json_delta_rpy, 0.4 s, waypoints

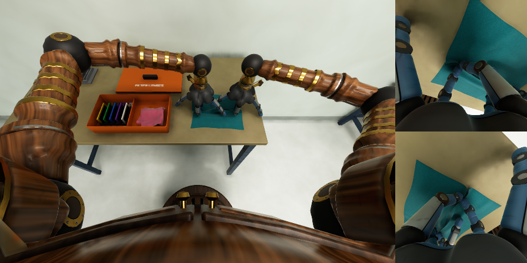R 600 -212 868, 0 0 -100, -97 26 0, 0, tips 0 -8 179, 132 0 167, 0 10 178, -134 0 168. L 599 -16 869, 0 0 -100, 97 -25 0, 0, tips 0 8 179, 133 0 168, 0 -10 178, -132 0 169. Base. Head 0 61. Camera 101 -1 1530, 48 0 -88, 0 -100 0

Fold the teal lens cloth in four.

{"right": {"position": {"x": 0.4, "y": -0.9, "z": 7.7}, "rotation": {"roll": 0.0, "pitch": 0.2, "yaw": 0.0}, "thumb": {"thumb_x": 0.0, "thumb_y": 33.7, "thumb_z": -25.9}, "index": {"index_x": -11.4, "index_y": 0.0, "index_z": 6.6}, "middle": {"middle_x": 1.0, "middle_y": -45.4, "middle_z": -39.6}, "ring": {"ring_x": 11.0, "ring_y": 0.0, "ring_z": 6.8}}, "left": {"position": {"x": 0.4, "y": 0.1, "z": 7.9}, "rotation": {"roll": 0.1, "pitch": 0.2, "yaw": 0.0}, "thumb": {"thumb_x": 0.0, "thumb_y": -33.5, "thumb_z": -25.9}, "index": {"index_x": -13.9, "index_y": 0.0, "index_z": 7.8}, "middle": {"middle_x": 0.1, "middle_y": 44.7, "middle_z": -39.7}, "ring": {"ring_x": 2.8, "ring_y": 0.0, "ring_z": 2.4}}, "base": {"forward": -0.1, "left": -0.1, "turn_left": 0.0}}
